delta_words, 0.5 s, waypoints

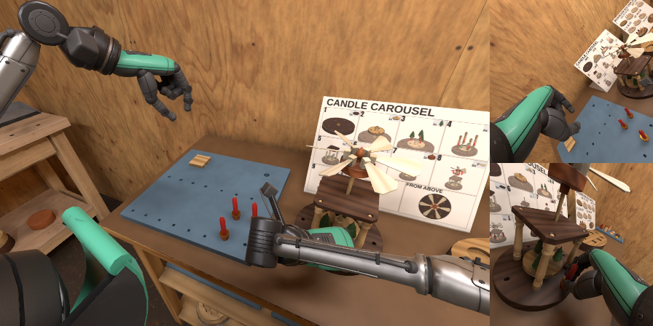R 167 448 286, 27 91 30, 96 -28 -1, 4, tips 16 38 124, 24 60 126, 6 55 126, -10 43 56, -22 42 51. L -143 173 436, 21 97 16, -76 26 -59, 10, tips 15 -29 124, 15 -65 125, 7 -43 74, -10 -40 66, -22 -39 59. Base. Head 36 32. Camera 508, -3 58 81, 100 5 0

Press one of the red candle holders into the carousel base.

R right 1 down 1 away 1 tipaway 0 open 13t500492500i500508499m500510499r500499501l500499501 L right 1 tipaway 0 open 1t500500500i500500500m500499500r500500500l500500500 B500500500
